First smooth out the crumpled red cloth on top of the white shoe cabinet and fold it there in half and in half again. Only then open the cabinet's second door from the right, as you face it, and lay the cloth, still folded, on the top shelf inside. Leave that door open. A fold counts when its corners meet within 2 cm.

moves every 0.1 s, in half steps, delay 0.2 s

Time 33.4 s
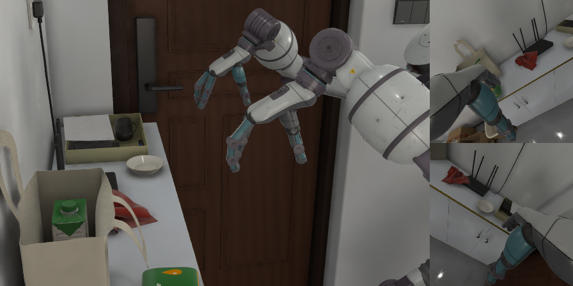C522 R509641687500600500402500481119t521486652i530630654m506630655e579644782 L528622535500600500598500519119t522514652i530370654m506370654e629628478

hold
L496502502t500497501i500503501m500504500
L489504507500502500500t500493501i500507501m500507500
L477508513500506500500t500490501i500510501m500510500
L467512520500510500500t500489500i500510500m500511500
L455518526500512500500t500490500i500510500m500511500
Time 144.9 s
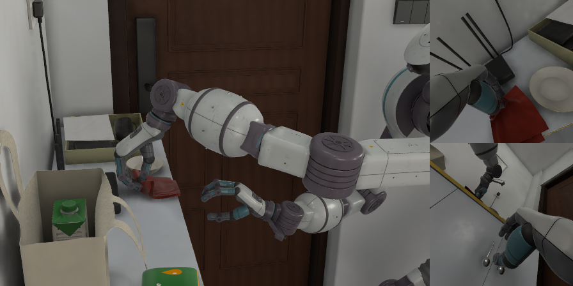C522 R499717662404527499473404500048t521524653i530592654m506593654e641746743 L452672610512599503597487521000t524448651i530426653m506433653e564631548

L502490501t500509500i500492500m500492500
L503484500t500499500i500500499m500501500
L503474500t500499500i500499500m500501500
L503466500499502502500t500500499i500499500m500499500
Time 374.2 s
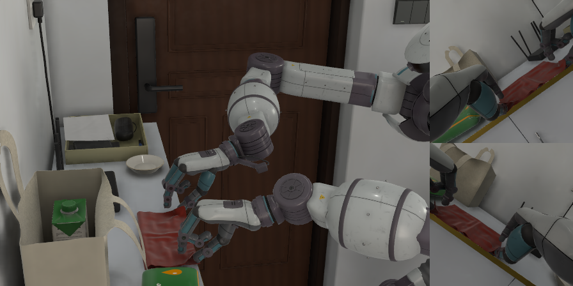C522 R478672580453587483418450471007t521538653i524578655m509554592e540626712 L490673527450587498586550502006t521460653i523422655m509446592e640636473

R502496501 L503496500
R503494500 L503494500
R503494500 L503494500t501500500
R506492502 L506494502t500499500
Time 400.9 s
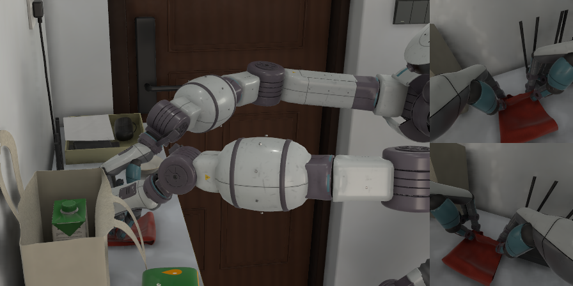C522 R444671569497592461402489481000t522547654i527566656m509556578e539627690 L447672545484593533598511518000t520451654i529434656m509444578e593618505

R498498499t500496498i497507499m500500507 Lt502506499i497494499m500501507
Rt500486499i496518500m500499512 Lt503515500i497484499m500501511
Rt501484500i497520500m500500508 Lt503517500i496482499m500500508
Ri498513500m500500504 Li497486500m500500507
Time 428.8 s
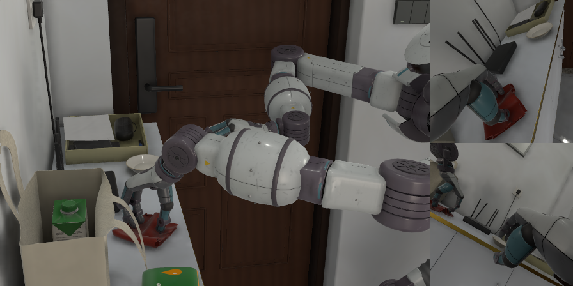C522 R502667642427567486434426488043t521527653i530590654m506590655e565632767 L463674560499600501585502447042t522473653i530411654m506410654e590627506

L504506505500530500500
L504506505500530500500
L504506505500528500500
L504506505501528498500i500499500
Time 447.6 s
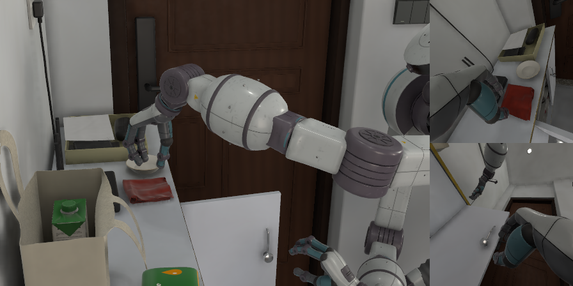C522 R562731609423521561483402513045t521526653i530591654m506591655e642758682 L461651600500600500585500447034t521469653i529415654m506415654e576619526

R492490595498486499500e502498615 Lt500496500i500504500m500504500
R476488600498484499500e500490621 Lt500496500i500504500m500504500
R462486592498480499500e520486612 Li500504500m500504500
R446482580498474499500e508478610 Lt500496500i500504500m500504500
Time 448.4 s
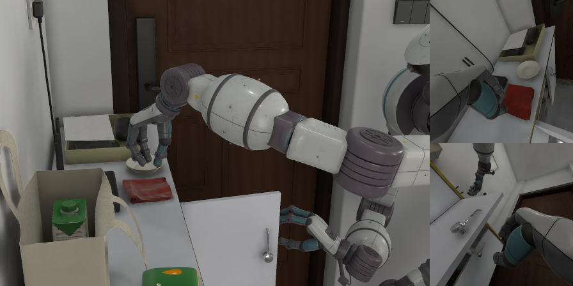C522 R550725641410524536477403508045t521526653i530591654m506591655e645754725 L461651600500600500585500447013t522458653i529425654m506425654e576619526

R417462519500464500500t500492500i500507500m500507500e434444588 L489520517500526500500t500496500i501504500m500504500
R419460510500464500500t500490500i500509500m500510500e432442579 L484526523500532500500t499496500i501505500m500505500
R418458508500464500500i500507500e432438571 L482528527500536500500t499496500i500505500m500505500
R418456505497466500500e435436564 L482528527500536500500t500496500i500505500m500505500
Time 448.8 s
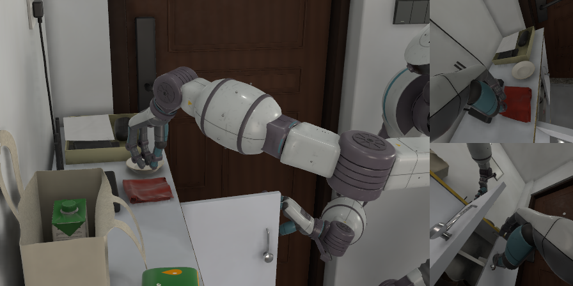C522 R531717646404525511475403502055t521520653i530596655m506596655e632743747 L460654603500600500576500435003t522454653i530430654m506430654e574622529

R418456505497466500500 L483528525500536500500t501496499i500503499m500501500
R423454498499466502500 L486528522500530500500t502485495i499509496m500504498
R429454490500468503500 L489528517500524500500t503474489i499517493m500508496
R436452481499472504500e447458517 L494524511500514500500t502483494i499512496m500505498
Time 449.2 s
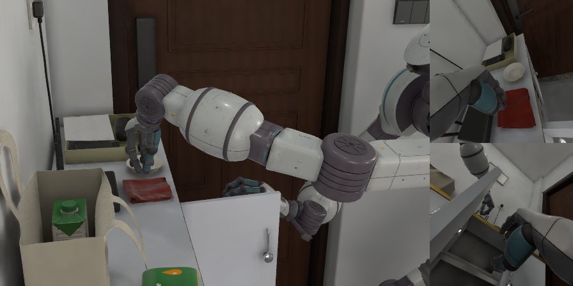C522 R514708646404524487476403496066t521515653i530601655m506601655e619730760 L456660608500600500556500417000t522450653i530434654m506435654e568628539

R442452473497476508500e448468502 L498524503500506500500t501492497i500507498m500501500
R449450465495476509500 L500524500t501500499i500502499m500498501
R450450464495476509500 L500522500t500501500i500501500
R450450466497478508500 L500524500
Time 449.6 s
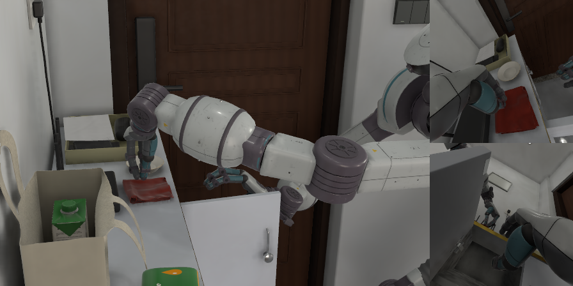C522 R501697640407520468482402493066t521515653i530601655m506601655e607720765 L454666610500600501548500412000t521447652i530435655m506437653e565632545

R452452468497480508500 L500522500
R461462472497482508500e461482485 L500518500
R475474480498488506500e470486490 L500512500t501498499i500501499
R485486491499494502500 L500506500
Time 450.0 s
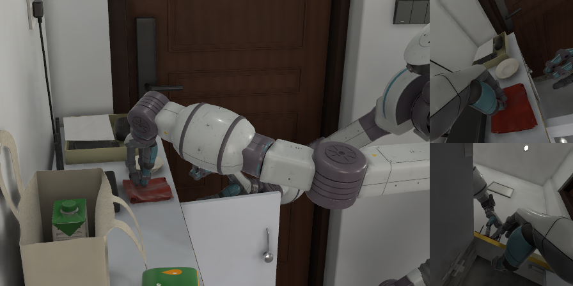C522 R492687633412514454488401493066t521515653i530601655m506601655e598717761 L454670610500600501548500412000t520450653i530434655m506436654e565635544

hold
R500498500 Li500502499
Lt501498500
R500500500
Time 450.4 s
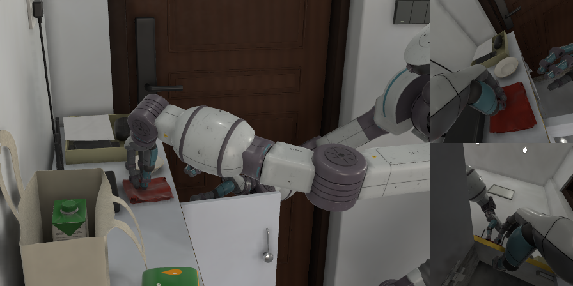C522 R488683630415511449490401494066t521515653i530601655m506601655e594715759 L454672610500600501548500412000t521449652i530434654m506436654e565636544

L500502500
Li500502500
L500504500
L500504500
L500504500
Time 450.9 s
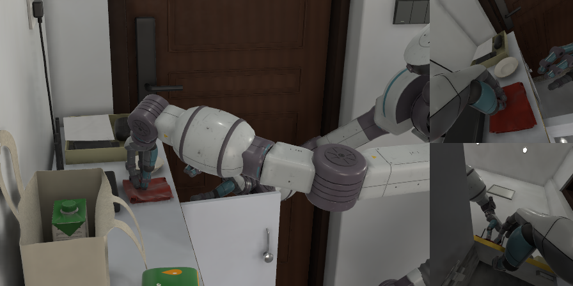C522 R488683630415511449490401494066t521515653i530601655m506601655e594715759 L454672610500600501548500412000t521449653i530434654m506436654e565636544

L500504500t501497499
L500504500t502491497i499506497m500502499
L500504500t503479492i499514494m501506497
L504504501t505468486i498521490m501509495
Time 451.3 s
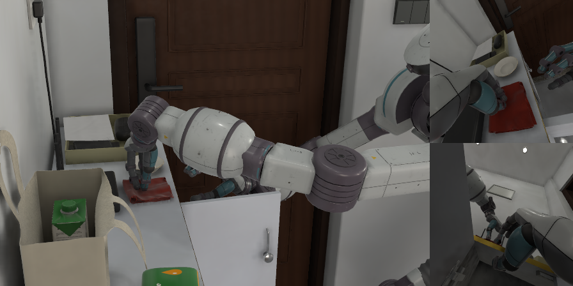C522 R488683630415511449490401494066t521515653i530601655m506601655e594715759 L454673610500600501548500412000t521449653i530435655m506436654e565637544

L509506505
L515504509
L521504512m501508496
L526504512i494517492
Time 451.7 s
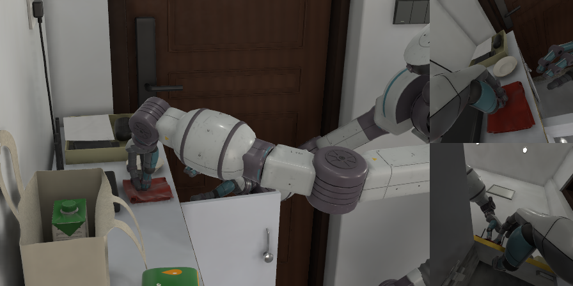C522 R488683630415511449490401494066t521515653i530601655m506601655e594715759 L455674610500600501548500412000t521444651i533436654m506438653e566637543

L527506514
L526506515
L528506516i496519490
L528506516
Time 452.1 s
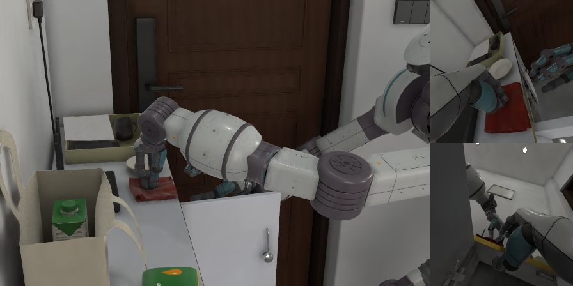C522 R488683630415511449490401494066t521515653i530601655m506601655e594715759 L460675613500600500548501412000t520442651i533437654m506437653e568639539

L526506515t506474487
L523506513
L517506511
L511504506
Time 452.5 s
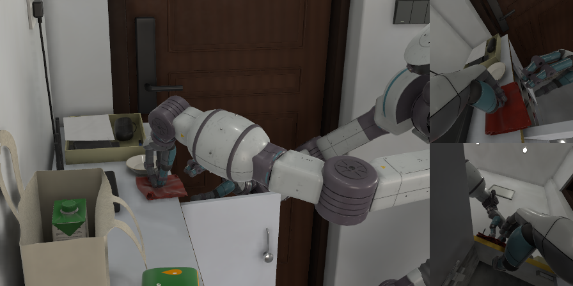C522 R488683630415511449490401494066t521515653i530601655m506601655e594715759 L466675617500600501548501412000t519443651i530436654m506437653e569639535

hold
hold
R498500499t500503500
R494500495t500506500i500496500m500496500
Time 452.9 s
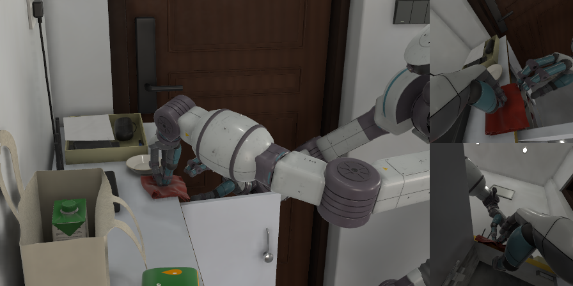C522 R488683630415511449490401494066t521515653i530601655m506601655e594715759 L469675618500600501548501412000t519443651i530436654m506436653e570640533

R485498491499500502500t500507500i500495500m500495500
R477496484i500495500m500495500
R472496478t500504500i500495500m500495500
R472494478t500503500i500495500m499495500
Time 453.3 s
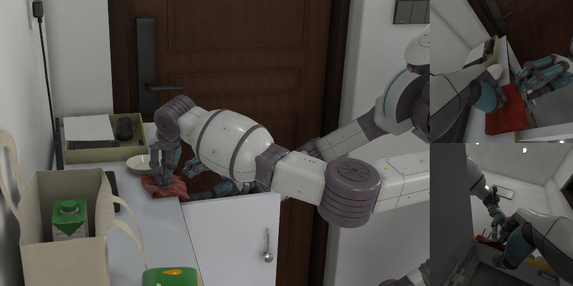C522 R486683629415511449491401494057t521521653i530597655m506598655e593716758 L469675618500600501548501412000t519443651i530436654m506436653e570640533

R473494482t500503500i500495500m499495500
R483494489t500503500i500495500m500495500
R492494497499500502500t500503500i500495500m500495500 L499506502
R498492499t500504500i500495500m500495500
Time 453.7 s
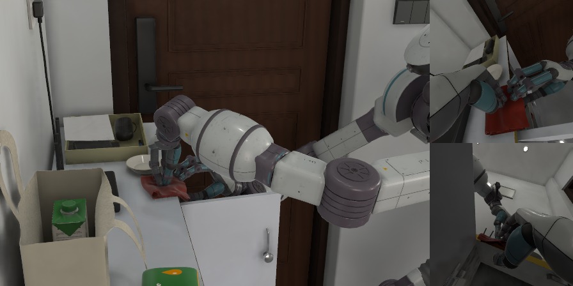C522 R480682624415511449491401495047t521524653i530591655m505592655e589717752 L469675618500600501548501412000t519443651i530436654m506436653e570640533

R500494500t500504500i500495500m500495500
R500494500t500504500i500495500m500495500e495492504
R500494500t500504500i500495500m500495500 L500504500
R500494500t500504500i500495500m500495500
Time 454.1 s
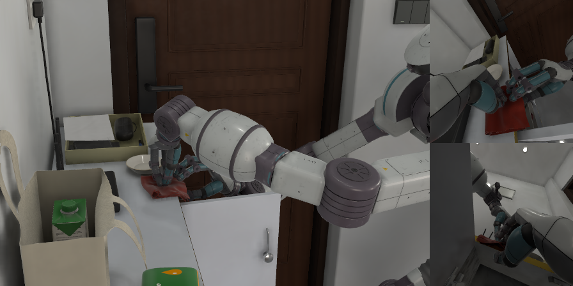C522 R480680624415510449492400495037t521528653i530585655m506585655e588717751 L469675618500600501548501412000t519443651i530436654m506436653e570640533

R500494500t500504500i500495500m500495500
R499494502t500504500i500495500m500495500
R499496502t500505500i500495500m500495500
R500498500t500505500i500495500m500495500
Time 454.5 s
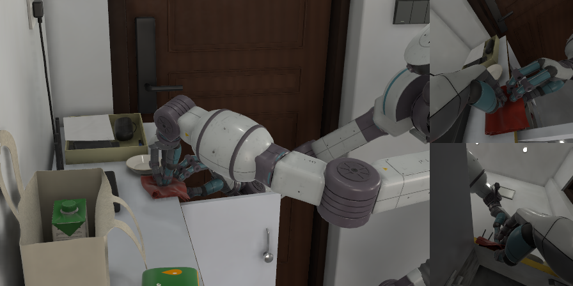C522 R480678624415510449492400495026t522533653i530579655m506579655e587716751 L469675618500600501548501412000t519443651i530436654m506436653e570640533

R500496500t500505500i500495500m500495500
R502496501t500505500i500495500m500495500
Rt500505500i500495500m500494500
R500498500t500505500i500494500m500494500
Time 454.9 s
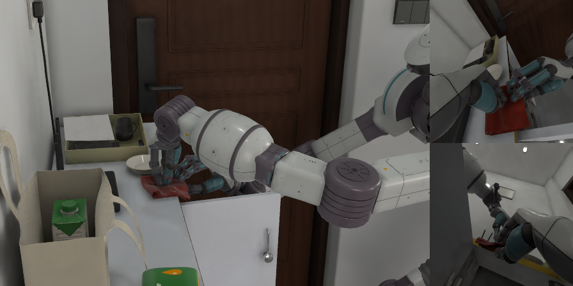C522 R480677624415510449492400495014t522539653i530573655m506573655e587716751 L469675618500600501548501412000t519443651i530436654m506436653e570640533

Rt499505500i500494500m500494500
Rt499505500i500494500m500494500
Rt500505500i500494499m500494500
Rt500506500i500494499
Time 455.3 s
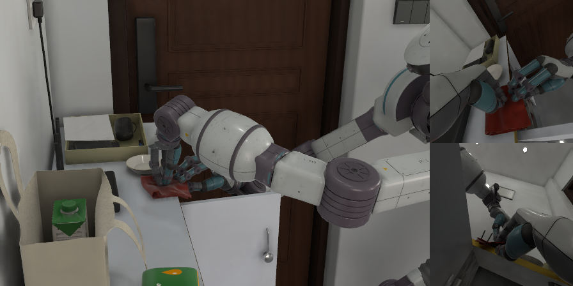C522 R480677624415510449492400495002t521544653i530566655m506566655e587715752 L469675618500600501548501412000t519443651i530436654m506436653e570640533

Rt500504499i500497499m500498499
Rt501517495i499488496m501493497
Rt503530489i498479492m501489494
Rt504538483i498473488m501486492
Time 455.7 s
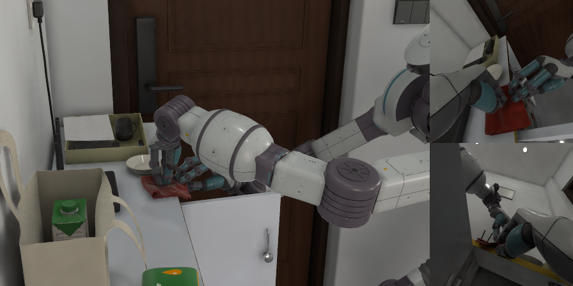C522 R481677624415510449492400495000t521544654i530565655m505563656e587715752 L469675618500600501548501412000t519443651i530436654m506436653e570640533

Ri497475488
hold
Rm504489494
hold
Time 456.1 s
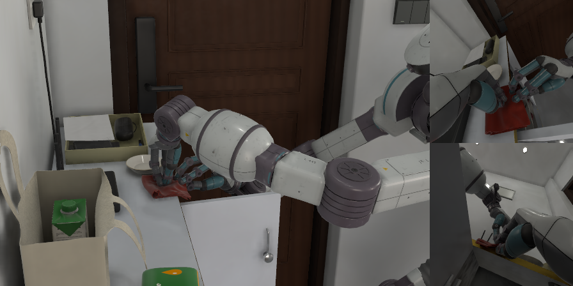C522 R481677624415510449492400495000t520546654i530563655m503561654e587715752 L469675618500600501548501412000t519443651i530436654m506436653e570640533

hold
hold
hold
L498496499t506475488i499520491
